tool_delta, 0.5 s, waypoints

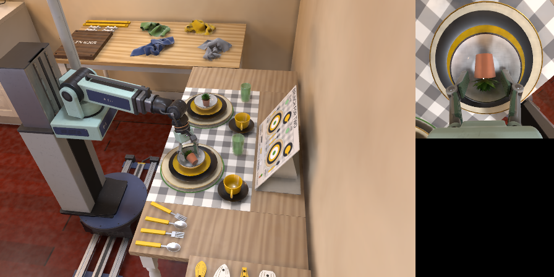R -129 1111 1086, 17 96 -24, -81 0 -59, 62. Camera 1181, -3 68 73, 100 4 0

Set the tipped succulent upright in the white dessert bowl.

R501500497500500500477
